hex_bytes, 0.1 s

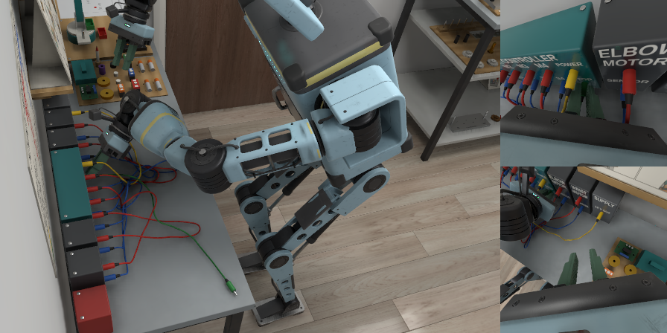R -238 928 1229, -24 86 -45, -88 0 48, 23. L -276 1070 946, -51 64 -57, -30 48 82, 11. Base. Camera 1110, 9 72 69, 99 -13 0

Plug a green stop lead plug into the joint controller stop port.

800800800800800800CB2800800800800800800FFF800800800
